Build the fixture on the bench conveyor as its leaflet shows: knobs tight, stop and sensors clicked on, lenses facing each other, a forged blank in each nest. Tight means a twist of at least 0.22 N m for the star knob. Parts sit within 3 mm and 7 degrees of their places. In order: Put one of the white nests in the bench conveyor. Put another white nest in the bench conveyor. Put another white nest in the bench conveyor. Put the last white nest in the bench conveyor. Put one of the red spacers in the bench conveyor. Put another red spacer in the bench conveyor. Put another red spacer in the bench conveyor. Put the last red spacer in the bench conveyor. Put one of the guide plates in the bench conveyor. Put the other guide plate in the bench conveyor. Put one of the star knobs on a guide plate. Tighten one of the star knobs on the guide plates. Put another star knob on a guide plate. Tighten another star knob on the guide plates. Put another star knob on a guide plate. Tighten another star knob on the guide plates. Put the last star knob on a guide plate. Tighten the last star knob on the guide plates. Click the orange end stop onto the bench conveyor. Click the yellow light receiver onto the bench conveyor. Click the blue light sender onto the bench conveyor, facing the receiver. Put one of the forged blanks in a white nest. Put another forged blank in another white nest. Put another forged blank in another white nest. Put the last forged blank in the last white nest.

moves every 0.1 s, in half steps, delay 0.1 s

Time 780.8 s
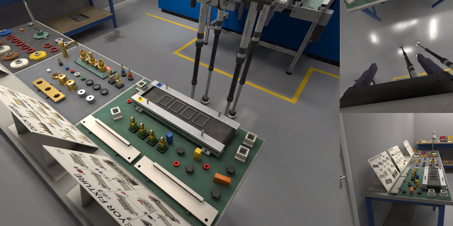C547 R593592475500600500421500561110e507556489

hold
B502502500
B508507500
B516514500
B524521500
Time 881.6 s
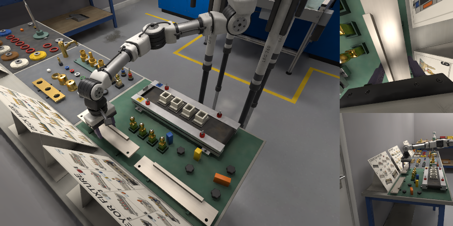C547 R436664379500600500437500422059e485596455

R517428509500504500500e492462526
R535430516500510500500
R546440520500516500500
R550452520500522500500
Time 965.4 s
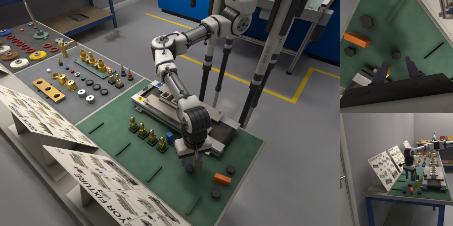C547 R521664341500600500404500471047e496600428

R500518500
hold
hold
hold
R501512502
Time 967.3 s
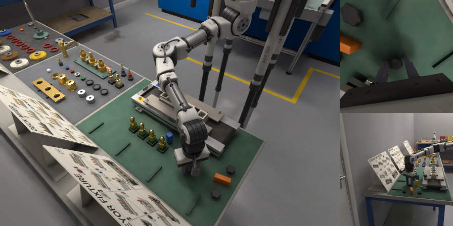C547 R521677342500600500404500471040e497607428

hold
R500500500500500500493
hold
R500500500500500500493
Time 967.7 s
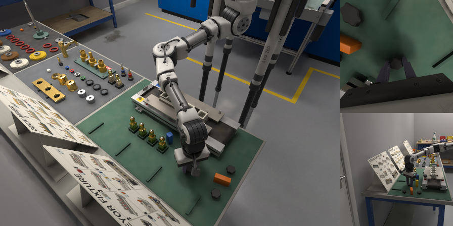C547 R521677342500600500404500471033e497607428

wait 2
R500480500
R500458500e496474501
R500434500e493460500
R497418502500498500500e491456504
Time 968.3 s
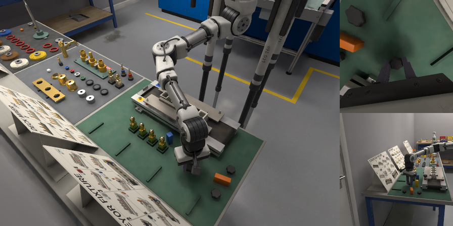C547 R521673342500600500404500471032e497604428

R490418520500486500500e483462521
R481422537500472500500e475462537
R474438545500466500500e474468545
R472450546502464499500e477474545
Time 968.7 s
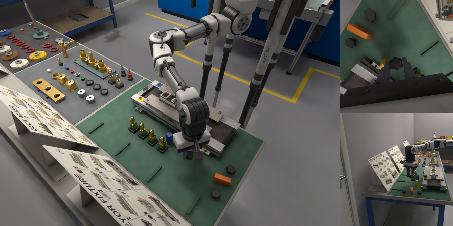C547 R519656346499600499408499462032e493596433

R473470543502462499500e480480543
R473488543502462499500
R470494543500462500500
R471496545500462500500
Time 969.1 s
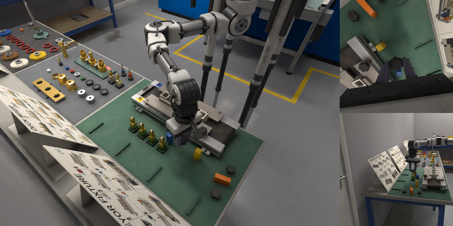C547 R513649355500600500422500438032e489592442

R474498545501462502500
R473498543501462502500
R473496543500462500500
R473494543502462499500e491492547
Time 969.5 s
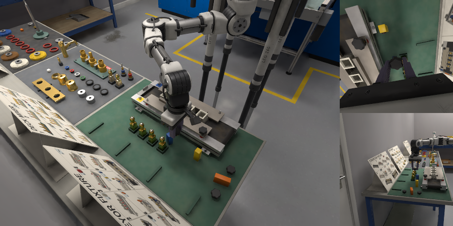C547 R507648365499600500442499418032e486592453

R473494543502462499500e491490547
R471496545500462500500e492490549
R473498543500462500500
R472492542500462500500
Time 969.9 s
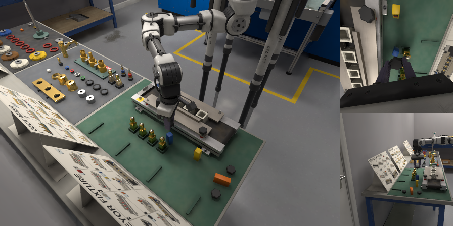C547 R502647375500600500468500405032e484591463

R474496545500460500500
R474498545500462500500
R476500544500462500500
R474502542502462499500e501496544
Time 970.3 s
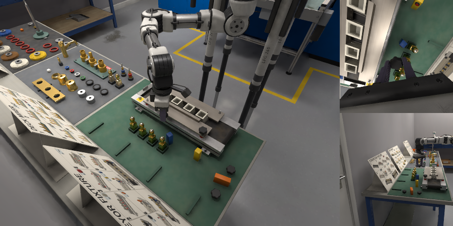C547 R496646384500600499496499400032e483591473

R473502543501462502500
R474502545501462502500
R474506545500462500500
R474502545500462500500
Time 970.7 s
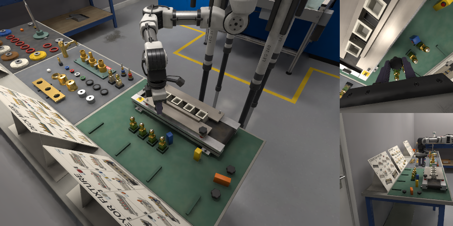C547 R490646393499600500525500403032e484591483

R476502544500462500500
R477502545500462500500
R477504545502462499500e509496541
R476504544502462499500e510494543
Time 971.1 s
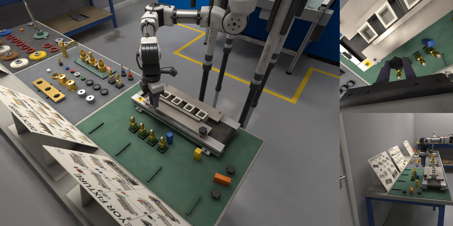C547 R485647403500600500551500414032e485592493

R477502543500460500500e512498542
R476502544500460500500e513498543
R474508545500462500500
R474512542500466500500
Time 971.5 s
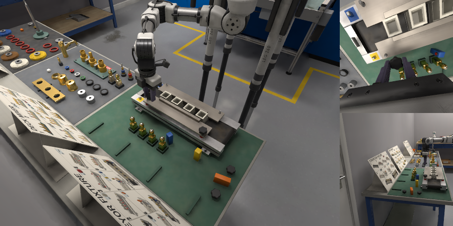C547 R480648413500600500574500433032e488591502

R485516527500478500500
R493518510500490500500
R498514501
hold
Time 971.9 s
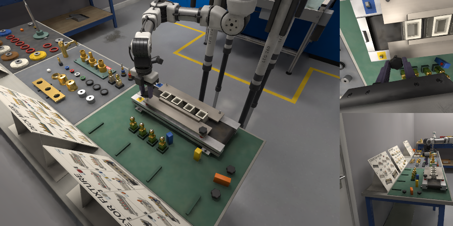C547 R476651418500600500584500446032e490593508

R500500500
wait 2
R500502500
R500504500
R500508500
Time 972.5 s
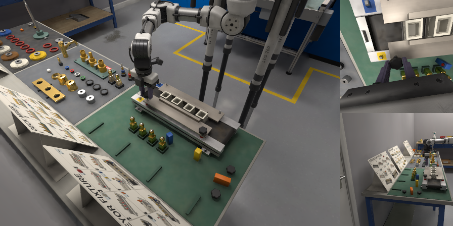C547 R476652418500600500584500446032e490593508

R498510501
R500512503
R501512502
R500512500
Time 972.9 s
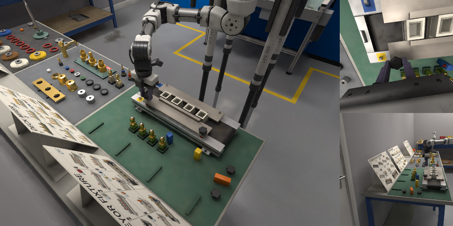C547 R476654419500600500584500446032e490595508

R499510498
R500508500
R497506500
hold
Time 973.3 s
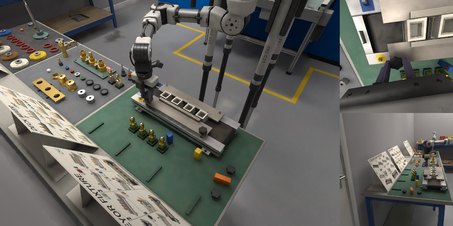C547 R476656419500600500584500446032e490596508

hold
R497506500500540500500e500500500
R497506500500580500500e501504502
R497506500500596500500e501508502
R497506500501598502500e501512502
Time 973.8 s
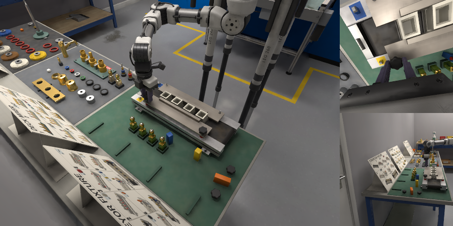C547 R476656419500600500566500425032e490596508

R497508500501600502500e500514497
R497508500500600500500e502512499
R497508500500600500500e502512499
R498506501500600500500e503514500
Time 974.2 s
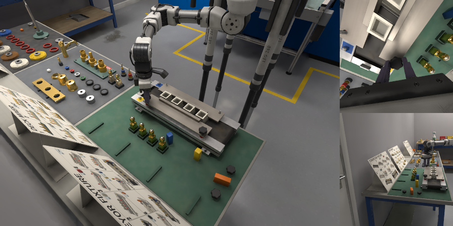C547 R476656419500600500501500400032e490598508

R498508501500598500500e503516500
R498508501500598500500e502516499
R498506501500600500500e502516499
R498506501500600500500e503516500
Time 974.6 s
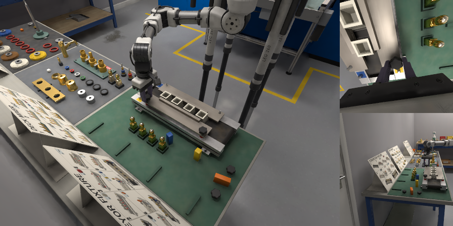C547 R476656419500600500435500424032e491600508

R500506503500598500500e503516500
R500506503500598500500e503516500
R500506503500600500500e503518500
R500506503500600500500e504518499
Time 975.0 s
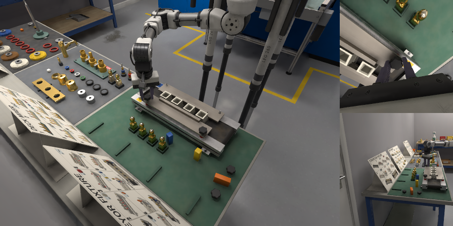C547 R477656419500600500401500486032e491603508

R500506503500600500500e504518499
R501506502500600500500e504518499
R501506502502598499500e503520498
R501506502502598499500e503520498
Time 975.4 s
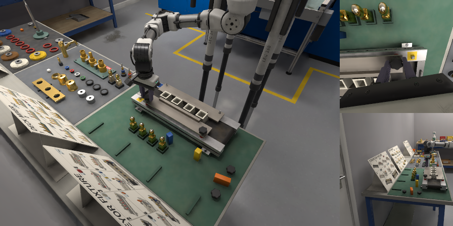C547 R477656419500600500417500556032e492607508

R501506502500600500500e503522498
R500506500500600500500e502514499
R500506500500598500500e498488501
R500506500500598500500e500488503
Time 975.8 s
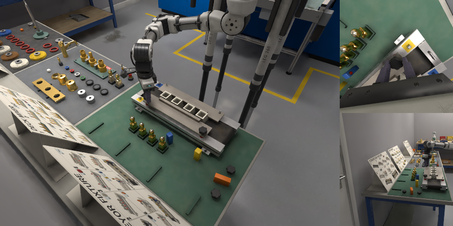C547 R476656419500600500474500597032e492610507

R500506500499600498500e503506500
R500504500499600498500e503520498
R500504500500598500500e502512499
R502504499500598500500e498488501
